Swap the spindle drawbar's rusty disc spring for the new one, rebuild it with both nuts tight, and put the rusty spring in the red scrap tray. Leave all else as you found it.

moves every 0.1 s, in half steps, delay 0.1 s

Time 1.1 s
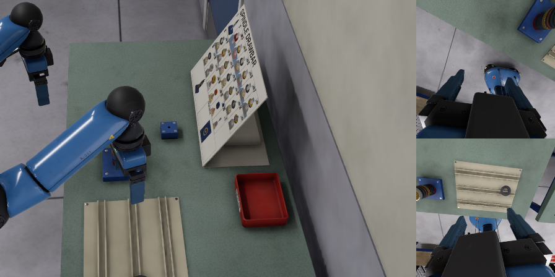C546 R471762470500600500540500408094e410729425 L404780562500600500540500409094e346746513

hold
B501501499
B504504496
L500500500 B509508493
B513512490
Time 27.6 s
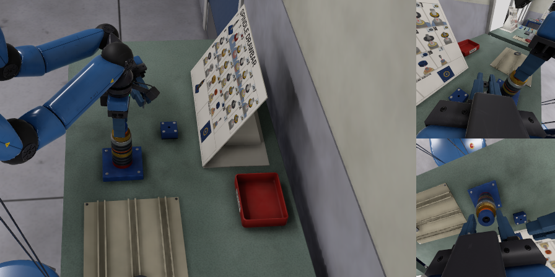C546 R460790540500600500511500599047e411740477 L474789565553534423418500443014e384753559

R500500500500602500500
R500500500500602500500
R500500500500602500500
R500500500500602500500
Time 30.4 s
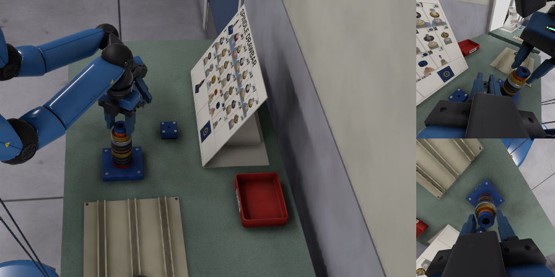C546 R460791541500600499409500541047e411740477 L474789565553534423418500443014e384753558

R500498500500498500460
R499498498500498500460
R499500498500500500460
R500500500500500500460
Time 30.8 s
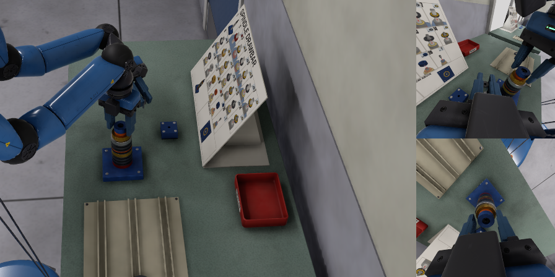C546 R460791541500600499409500541045e411740477 L474789565553534423418500443014e384753558

R500500500500500500490
R500500500500500500490
R500500500500494500490
R500500500500478500500
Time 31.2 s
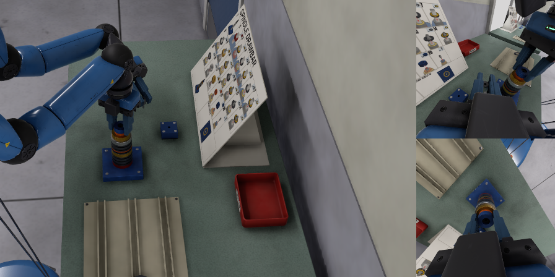C546 R459791541500600499409500540035e411740477 L474789565553534423418500443014e384753558

R500500500500454500500
R500498500500424500500
R500498500500404500500
R500498500500398500500
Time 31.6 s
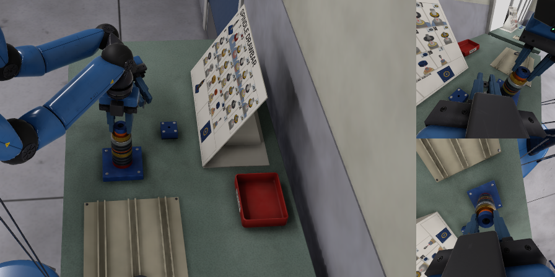C546 R459791541500600499400500497035e411740477 L474789565553534423418500443014e384753558

R500498500500396500500
R498498501500396500500
R498498501500396500500
R498498501500396500500
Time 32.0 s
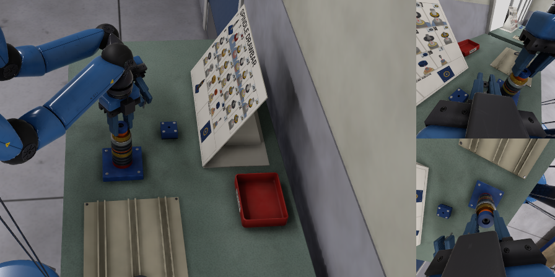C546 R459791541500600500425500434035e411740477 L474789565553534423418500443014e384753558

R497496500500398500500
R497496500500396500500
R499496498500396500500
R499496498500396500500
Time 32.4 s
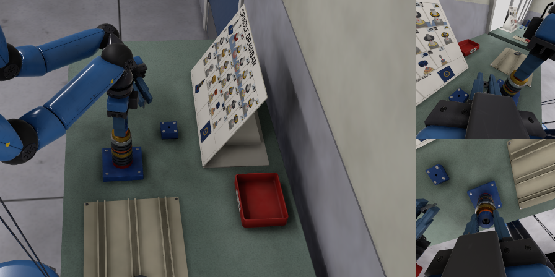C546 R459791541501600500504500400035e411740477 L475789565553534422418500443014e384753558

R499496498500396500500
R499496498500398500500
R499496498500398500500
R497496497500396500500
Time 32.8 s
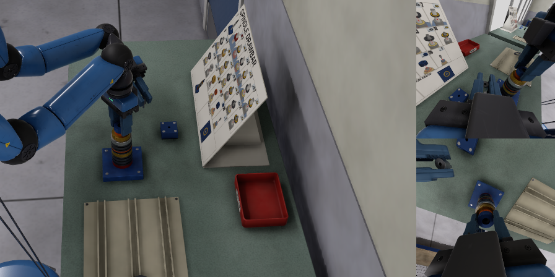C546 R459791540500600501574500432035e411740477 L474789565553534423418500443014e384753559

R499496496500396500500
R499496496498396501500
R499496496498396501500
R500496497500396500500
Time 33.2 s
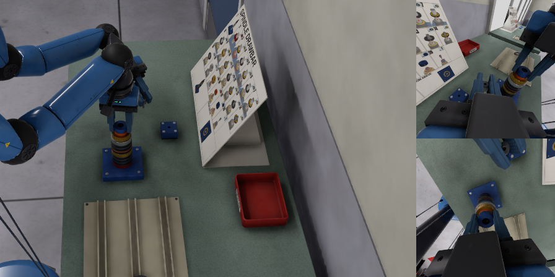C546 R459791540500600500600500506035e411740477 L474789565553534422418500443014e384753559

R500496497500398500500
R500496497500398500500
R500496497500396500500
R500494497500396500500
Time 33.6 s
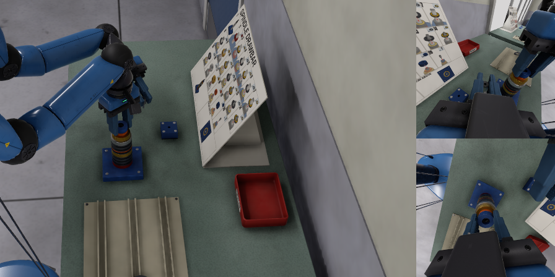C546 R459791540500600500566500575035e411740477 L474789565553534423418500443014e384753558

R500494497500396500500
R502494496500396500500
R503494497500396500500
R502494499500398500500
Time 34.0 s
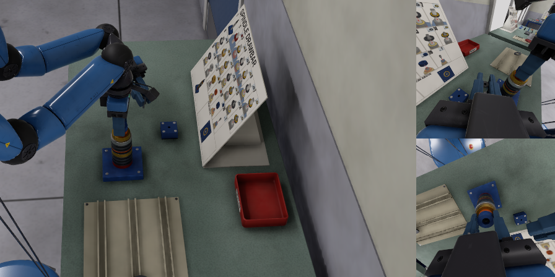C546 R459790540499600500503500600035e411740477 L474789565553534422418500443014e384753558

R502494499500410500500
R502494499500436500500
R503494500500464500500
R503494500500484500500
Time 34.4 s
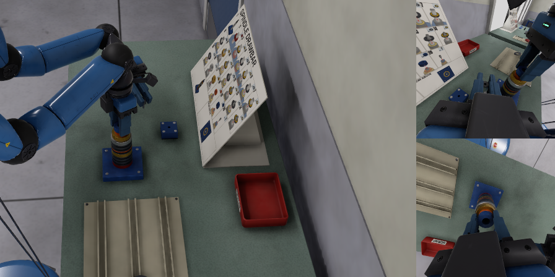C546 R459790540500600500439500579035e411740477 L474789565553534423418500443014e384753558

hold
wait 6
R503494500502502499514
R503494500502502499512
hold
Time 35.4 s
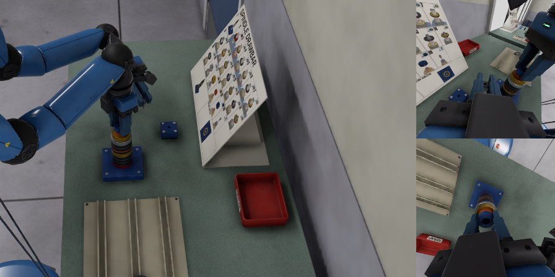C546 R459790540500600500436500577035e411740477 L474789565553534423418500443014e384753558

hold
R499500498500502500500
R497502500500514500500
R497500500500530500500
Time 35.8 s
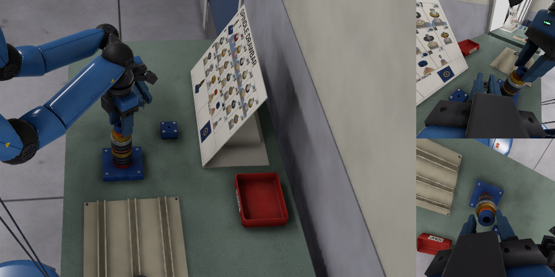C546 R460790540500600500437500578047e411740477 L474789565553534423418500443014e384753558

R498500501500558500500
R500500500500586500500
R500500500500600500500
R500500500500602500500
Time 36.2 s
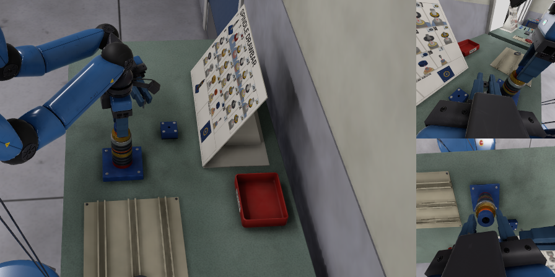C546 R460790540500600500484500599047e411740477 L474789565553534423418500443014e384753558

R499500498500602500500
R499500498500604500500
R499500498498604501500
R500500500500604500500
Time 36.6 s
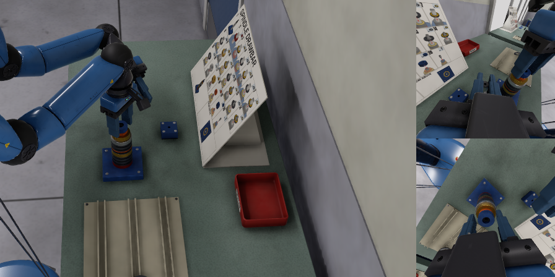C546 R460790540500600500559500581047e411740477 L474789565553534423418500443014e384753558

R500500500500604500500
R500500500500602500500
R500498500500602500500
R500498500500604500500
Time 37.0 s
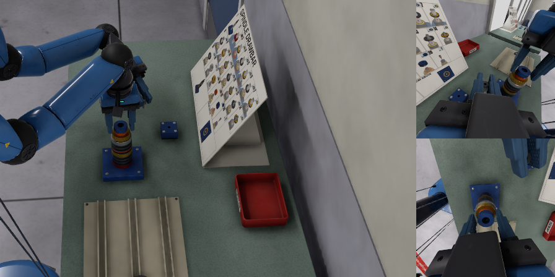C546 R459790540500600500599500515047e411740477 L474789565553534423418500443014e384753559

R499500498500604500500
R498500501500604500500
R498500501500604500500
R500500500500602500500
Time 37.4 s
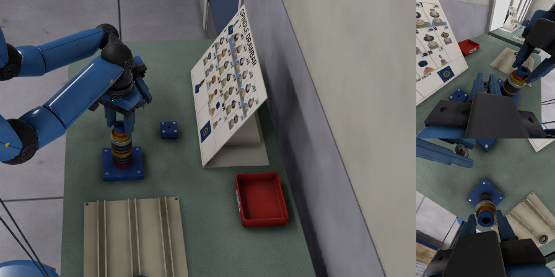C546 R459790540500600500580500440047e411740477 L474789565553534423418500443014e384753558

R502500499500602500500
R502500499500604500500
R500500500500604500500
R500498500500604500500
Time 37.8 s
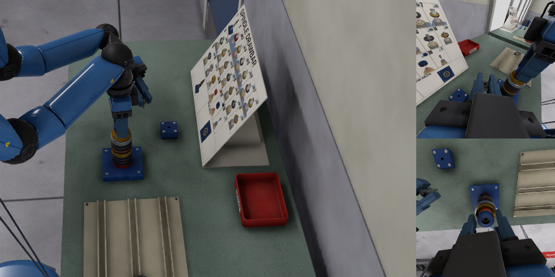C546 R459790540500600500513500401047e411740477 L474789565553534423418500443014e384753559

R500498500502604499500
R500498500502604499500
R499500498500602500500
R499500498500602500500
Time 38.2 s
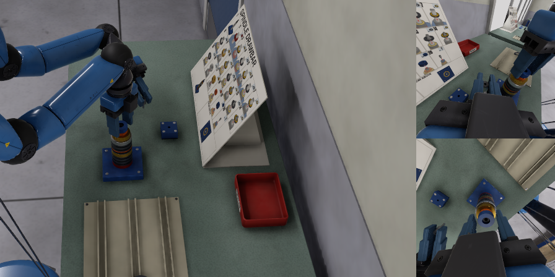C546 R459790541501600500439500421047e411740477 L474789565553534423418500443014e384753558

R499500498500604500500
R500500500500604500500
R500500500500604500500
R500498500500602500500
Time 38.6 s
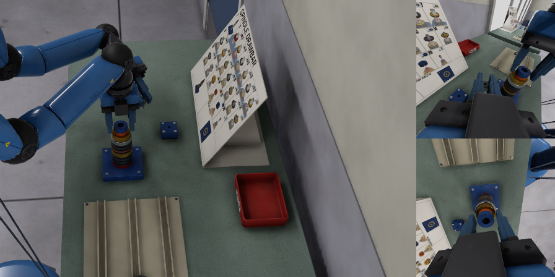C546 R459790541500600499401500488047e411740477 L474789565553534423418500443014e384753558

R500498500500580500500
R500500500502552499500
R500500500502526499500
R499500498500508500500
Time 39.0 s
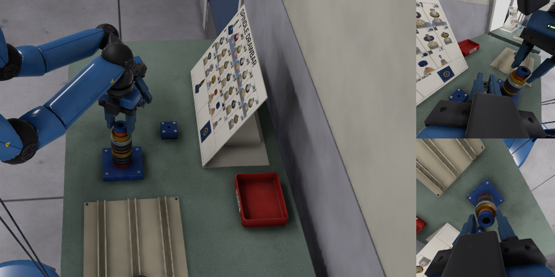C546 R460790541500600500408500540047e411740477 L474789565553534423418500443014e384753558

hold
R500500500500500500460
R500498500500500500460
R500498500500500500460
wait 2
